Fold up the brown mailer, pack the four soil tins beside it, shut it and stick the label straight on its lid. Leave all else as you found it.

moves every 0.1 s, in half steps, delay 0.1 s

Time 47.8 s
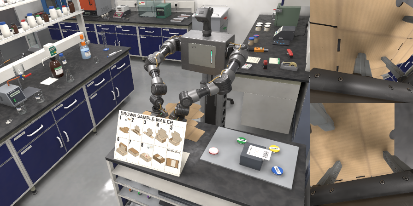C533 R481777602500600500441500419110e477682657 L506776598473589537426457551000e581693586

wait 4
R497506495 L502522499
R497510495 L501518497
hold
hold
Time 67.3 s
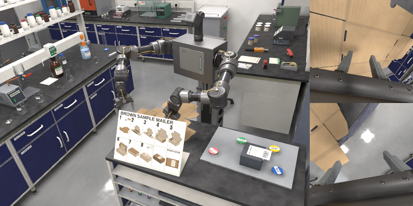C533 R421761632501600500412501452110e426671688 L497767602477590538429458557045e568694550

R504500490500498500500 L525500486501494499500 B501500487
R505500489 L521500487501494499500e524492490 B501500490
R507498487499498501500 L519498488500494500500 B501500494
R507498484499498501500 L515498490
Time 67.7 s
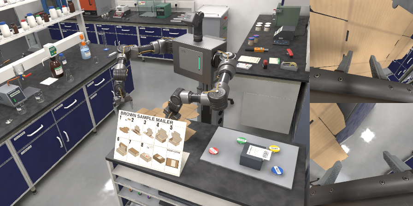C533 R419761635501600500411501455110e426672692 L498767601477590538429458556045e567693547

R506500484500496500500 L512500492500498500500
R507500487 L508500494500498500500
R504500493 L506500497
R501500496 L504500498
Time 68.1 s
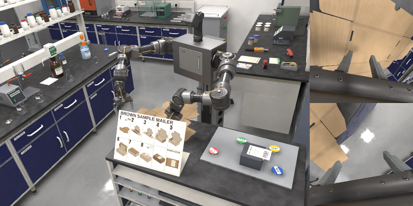C533 R420761633501600500412501453110e427672690 L500767600476590537428458555045e570693546

hold
L500500500
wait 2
R502500504497496500500 L499500501499500499504
R503500511493492502497e490490523 L496500504
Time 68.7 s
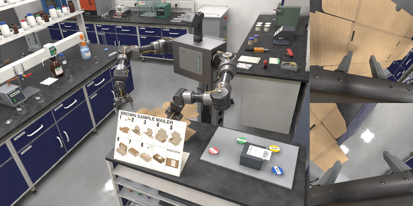C533 R420761632501600500412501453110e428672689 L501767599476590537427458555045e571693546

R505500521492488503500 L492500506498502496500
R508500529487484505493 L489500509497504494506
R511500538482478505500 L486502512495504493500
R513500542479474505497 L485502513495504493503
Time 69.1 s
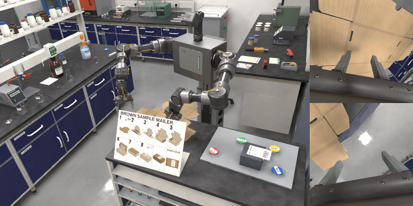C533 R421761636499600494416496446103e424670697 L500767600479591536427461556052e567692547

R514500543479474505500 L485502513495504493500
R514500543479474505497 L486502512494504492503
R514498543480472506500 L488502510494504492500
R516498545480472506496 L486502512494504492504
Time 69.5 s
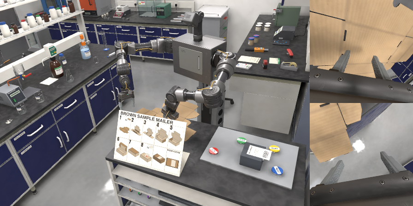C533 R424761644497598479428483433097e419671715 L496768603485593533427467560058e559690550

R517498543479474505500 L483502512497504492500
R516500545479474505497 L483502512497504492503
R514500543479472505500 L483502512494504492500
R516498542479472505497 L485502510494504492503
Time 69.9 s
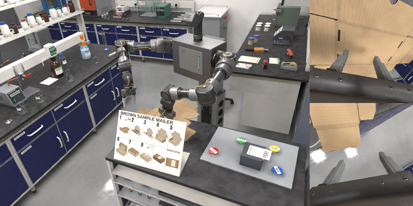C533 R427761654498593464443470424090e418675735 L493768605491595531427473563065e551689554

R517498543479474505500 L486504512495504493500
R519498545479474505496 L486504512495504493504
R519498545479474505500 L485502510494504492500
R519498545479474505497 L485500510495504490503e459478530
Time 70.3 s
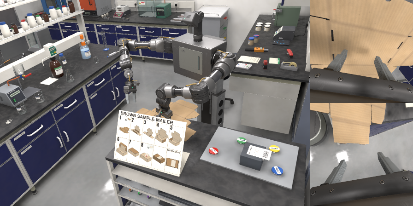C533 R431761662502587451460456420083e420679754 L490769608498596528427479566072e543688559

R519498545480472506500e530512585 L485502510495506490500e459474533
R521498544479472505496e534508578 L486502512495506493503e464478530
R524498542478474507500 L483502512495504493500
R527502541476474505496 L485504510494504492504
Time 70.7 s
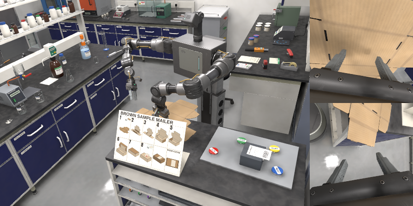C533 R435760672509579440478443421076e427682772 L487769610505597524429486569078e535683566

R528502540476474505500 L483502512494504492500
R528504540476476505496 L485502510495504493503e467484535
R534504537475478504500e536508550 L485502510495504493500e469480537
R538506535475478504495 L485502510495504493500e468482541
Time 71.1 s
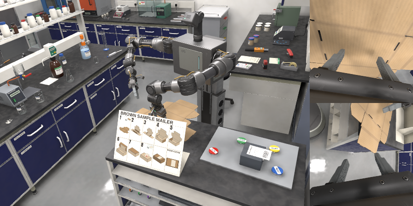C533 R441761680518569430494430429068e435684785 L484770612511597521430493571085e528681573

R545508534472480504500e530512538 L488502510495504493500
R552510529470482503494 L489498509497504494503
R560518523469484501500 L493502507497502494500e481494526
R564516516470488500495 L493498505e487484520
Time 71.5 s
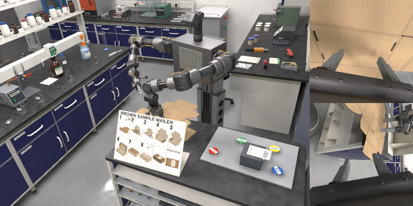C533 R450763687527555421505417444057e441686792 L481771615516597518432498573088e522680581

R568522509472492498500e495526490 L499502501499500499500e492490512
R568524500473496497496
R572526496474498495500
R568518495474500495495e489554474
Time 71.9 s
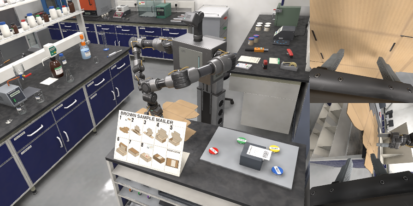C533 R463767689533538413508407463048e440691791 L480771615518597516432500574088e520678584

R568524495476500494500e493566469 L500500500
R569524493476500494495
R569522493476500494500
R566524493476500494500
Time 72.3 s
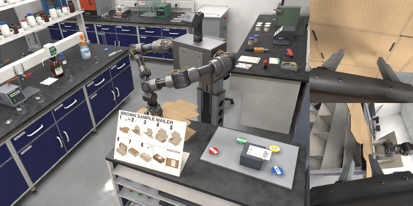C533 R477772687534520408505402480038e438704785 L480770615518597516432500574088e520677583

R558520494477500495500
R551516495481500496496
R538512497487500496500
R527508498491500497500
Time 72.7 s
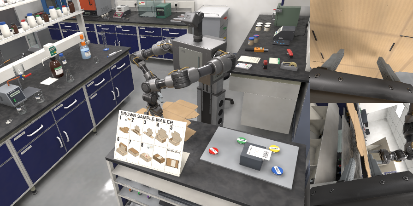C533 R490776686535504406501400496034e440719778 L480771615518597516432500574088e520677584

R513504498
R504502498
hold
hold
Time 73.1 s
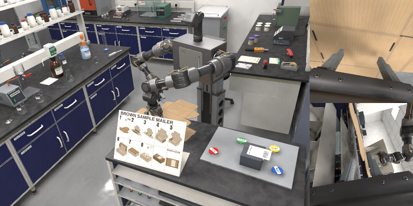C533 R493777686535500406500400500034e442723776 L480771615518597516432500574088e520677584

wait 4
L501498501
hold
hold
hold
R501500496500500500503
R504500490500500500496
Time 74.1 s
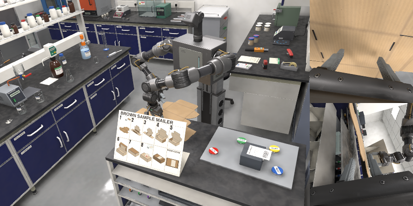C533 R493777686535500406500400500034e441723776 L480770615518597516432500574088e521677583

R506500481
R509500476500500500490
R512498470
R513498466500500500496
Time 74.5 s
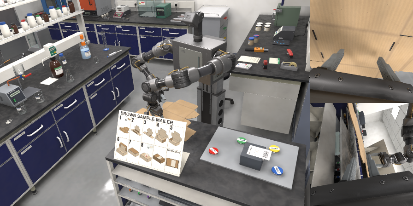C533 R495777682535500406500400500027e441725774 L480770615518597516432500574088e521677583

R514500461e496522469
R514500461500500500496e496522466
R514500461
R514500464
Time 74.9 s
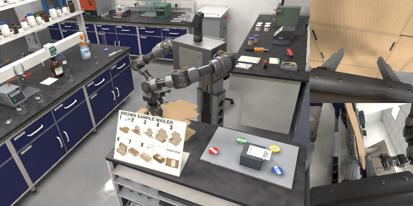C533 R497777674535500406500400500019e441729769 L480770615518597516432500574088e521677583

R511500467
R510498471500500500497 L500500500
R508498480500500500507
R508500486
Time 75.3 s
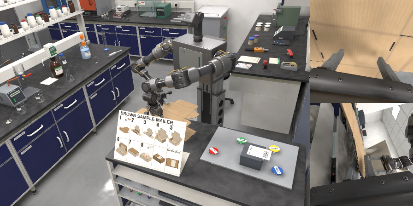C533 R500777667535500406500400500016e441733764 L480770615518597516432500574088e521677583

hold
hold
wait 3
R500500500500500500496
hold
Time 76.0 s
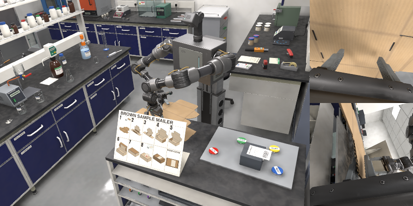C533 R500777666535500406500400500016e441734763 L480770615518597516432500574088e520677583

hold
R500500500500500500497
hold
R500498500500500500497
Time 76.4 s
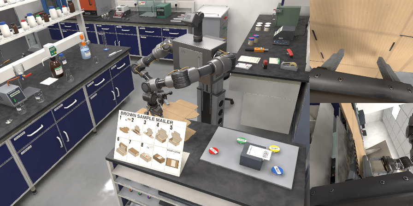C533 R500777666535500406500400500009e441734763 L480770615518597516432500574088e520677583

hold
R501500499500500500497
hold
hold
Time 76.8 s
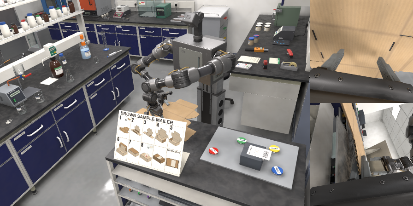C533 R500777666535500406500400500003e441734763 L480770615518597516432500574088e520677583

R500500500500500500506
hold
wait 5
R499498501
R499498501500502500500
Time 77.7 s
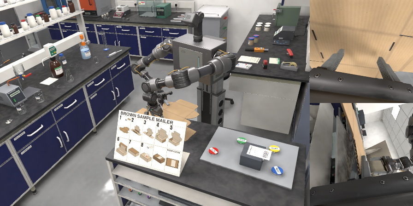C533 R500777666535500406500400500003e441734763 L480770615518597516432500574088e520677583

R497500503
R496500504
R493500505500502500500
R493500505
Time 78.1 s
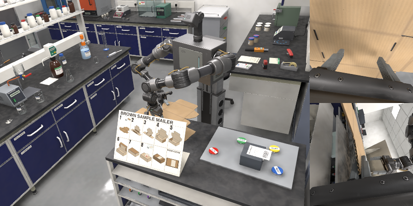C533 R500777667534500406500400500003e441734763 L480770615518597516432500574088e520677583

R495500506500502500500
R495500506500502500500
R495500506500504500500
R493500505
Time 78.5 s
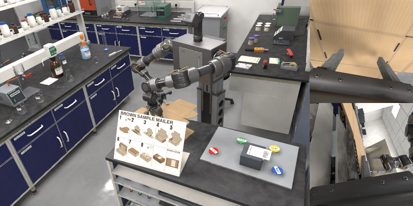C533 R498777668533500406500400500003e441733764 L480770615518597516432500574088e520677583

R493500505
R495500506500502500500
R495500506500504500500
R495500506
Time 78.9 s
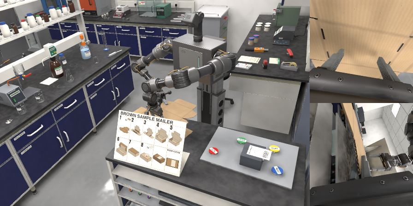C533 R497777669532500405500400500003e441733766 L480770615518597516432500574088e520677583

R495500506
R495500506500502500500
R495498506
R495498506500504500500
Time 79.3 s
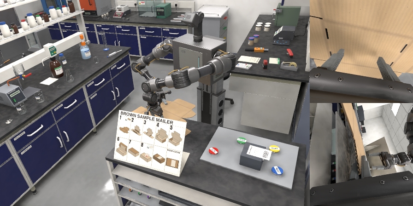C533 R496777670530500405500400500003e442732767 L480770615518597516432500574088e520677583

R493500505
R493500505500502500500
R495500506500502500500
R495500506
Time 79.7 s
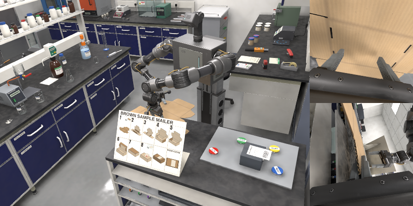C533 R495777671529500404500400500003e442732768 L480770615518597516432500574088e520677583

R495500506500502500500
R495500506
R496500504500504500500
R496500504
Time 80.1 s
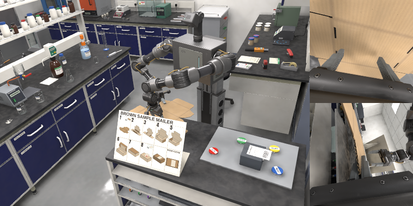C533 R493777672528500404500400500003e442731769 L480770615518597516432500574088e520677583

R495500506
R493500505500502500500
R494498503
R497498503500502500500
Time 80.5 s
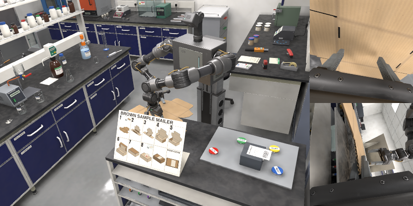C533 R492777673526500403500400500003e442731770 L480770615518597516432500574088e520677583

R497500503
hold
hold
hold
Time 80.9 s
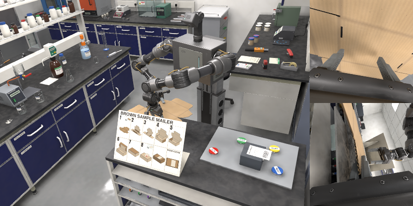C533 R492777674525500403500400500003e443730771 L480770615518597516432500574088e520677583

L500504500
L500508500
L501510499
L500510497
L500510497
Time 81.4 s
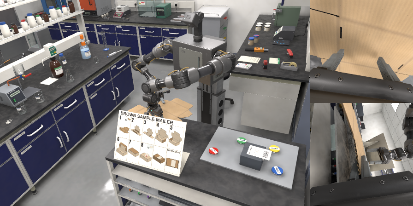C533 R492777674525500403500400500003e443730771 L480772615518597516432500574088e520678584

L500510500
L501510501
L500510500
L500510500
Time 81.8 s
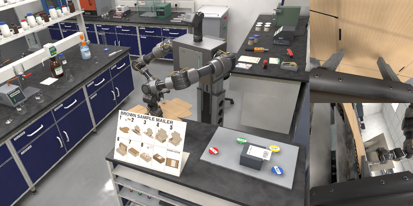C533 R492777674525500403500400500003e443730771 L480774615518597516432500574088e520680584

L500508500
L500506500
L499502499
hold
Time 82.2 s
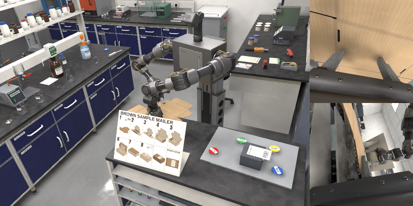C533 R492777674525500403500400500003e443730771 L480776615518597516432500574088e520681584

hold
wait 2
L501504499
L501506499
L500506500
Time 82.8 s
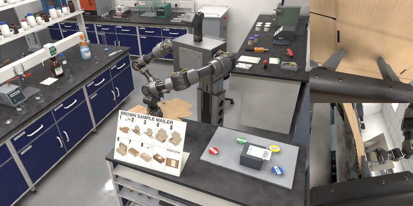C533 R492777674525500403500400500003e443730771 L480776615518597516432500574088e520681584

L500508500
hold
L500506500
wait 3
R500500500500500500514
R500500500500500500506
